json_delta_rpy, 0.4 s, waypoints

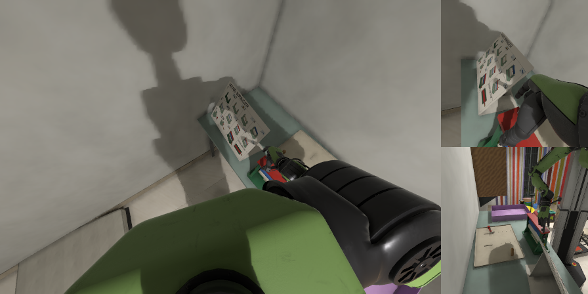R 303 -306 219, 14 19 -97, 89 -45 4, 55, tips 15 -1 125, 15 94 125, 6 44 74, -10 40 66. Base. Camera 109 -18 909, 42 -13 -90, -29 -96 0

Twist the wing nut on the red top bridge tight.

{"arm": {"position": {"x": -17.2, "y": 5.3, "z": 0.0}, "rotation": {"roll": -8.0, "pitch": 7.5, "yaw": 3.1}, "thumb": {"thumb_x": 0.1, "thumb_y": 0.1, "thumb_z": 0.0}, "index": {"index_x": 0.0, "index_y": 0.6, "index_z": 0.7}, "middle": {"middle_x": 0.0, "middle_y": 0.0, "middle_z": 0.1}, "ring": {"ring_x": 0.0, "ring_y": 0.0, "ring_z": 0.1}}}
